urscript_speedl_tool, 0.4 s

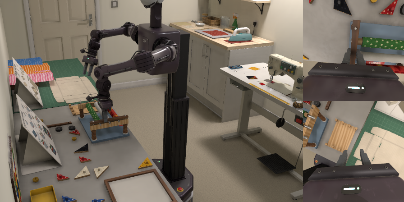R -448 785 2220, -26 91 -34, -80 0 61, 40. L -253 863 1674, 0 100 0, -41 0 91, 17. Base. Camera 997, 1 41 91, 100 -1 0

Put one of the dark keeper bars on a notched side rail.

speedl(in_tool([-0.001, 0.001, 0.000, 0.00, 0.00, 0.00]), a=5) # right
rq_move(163) # right
speedl(in_tool([0.010, 0.002, 0.000, 0.00, 0.00, 0.00]), a=5) # left
rq_move(255) # left
set_base([0.000, 0.000, 0.000])
